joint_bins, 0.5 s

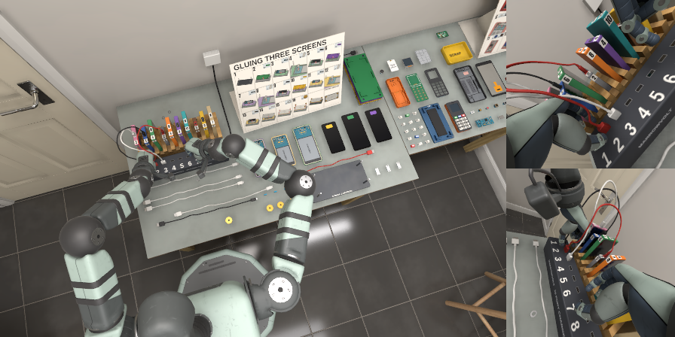R joints 83 35 108 90 65 9 -72, 560 -75 125, -10 14 -98, 82 57 0, 13, tips 12 22 104, 13 58 105, 6 37 63, -8 34 55. L joints 127 -3 26 96 27 8 2, 589 76 91, 4 4 -100, -100 4 -4, 12, tips 13 -22 105, 13 -56 105, 5 -37 62, -8 -34 55. Torso joints 697. Base. Camera 175 -150 1253, 25 -10 -96, -28 -96 2

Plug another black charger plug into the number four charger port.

128 128 128 128 128 128 128 42 128 128 128 128 128 128 128 128 128 128 128 128 151 134 133 147 131 122 131 37 128 128 128 128 128 128 128 129 129 128 128 128 128 128 128 128
